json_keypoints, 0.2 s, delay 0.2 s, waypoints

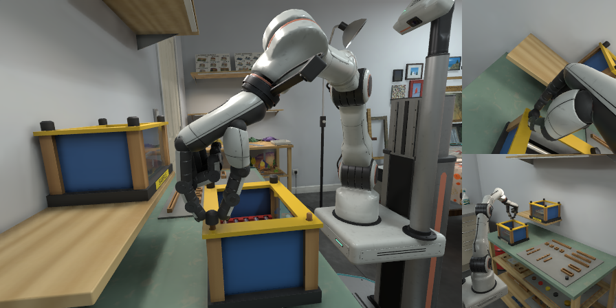R 610 458 188, 4 1 -100, 100 -1 4, 5, tips 22 49 177, 22 86 178, 10 64 89, -15 61 80, -31 59 73. Base. Camera 599 813 342, -7 -98 -18, -100 8 -5
{"arm": {"points": [604.7, 457.5, 307.8, 597.1, 458.5, 187.4, 622.2, 458.4, 188.4], "thumb": [21.9, 48.6, 176.8], "index": [22.0, 86.5, 177.7], "middle": [9.7, 63.6, 89.1], "ring": [-14.7, 61.0, 79.8], "little": [-31.1, 59.4, 72.6]}, "base": [0.0, 0.0, 0.000]}

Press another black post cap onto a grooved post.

{"arm": {"points": [604.2, 457.8, 304.4, 599.2, 458.8, 184.1, 619.2, 458.7, 184.9], "thumb": [22.1, 57.8, 174.5], "index": [23.3, 76.7, 174.8], "middle": [9.6, 63.6, 89.1], "ring": [-15.0, 61.5, 79.4], "little": [-30.1, 58.6, 72.6]}, "base": [0.1, 0.2, -0.001]}
